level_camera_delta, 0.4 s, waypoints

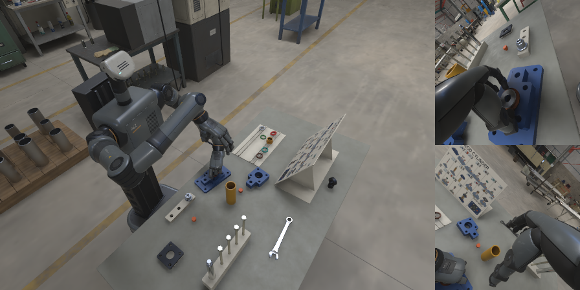R -36 728 744, 0 100 0, 90 0 -44, 96, tips 17 -13 122, 29 106 124, 6 107 125, -18 107 121. L -70 1022 817, -1 100 -4, 14 4 99, 26, tips 17 -17 108, 27 -76 109, 6 -44 64, -13 -42 57. Base. Camera 1839, -4 70 71, 100 6 0

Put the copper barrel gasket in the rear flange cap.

R500500500 L500497500500500500502t500502500i500498500m500500500r500500500
